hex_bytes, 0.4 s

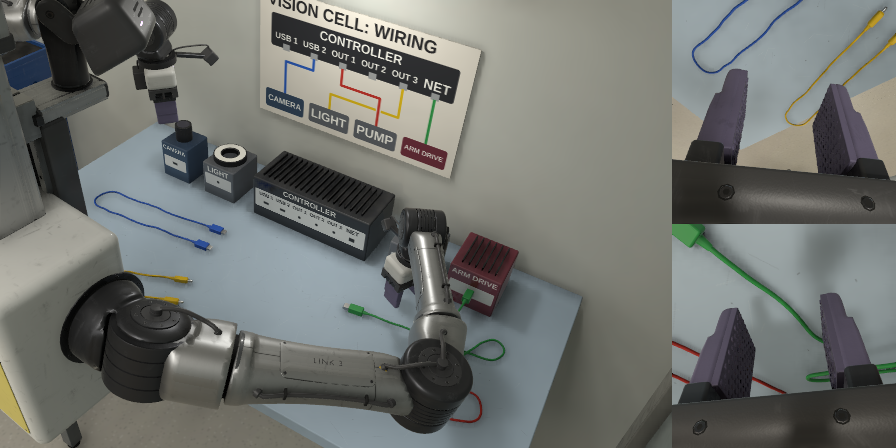R 205 890 852, -3 100 5, 83 0 56, 46. L -281 661 1090, 6 100 2, 28 0 -96, 46. Base. Camera 968, 5 65 76, 100 -8 0

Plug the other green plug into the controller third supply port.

8ED6A78C482E7FB46C82F80080080080080080083D800800800
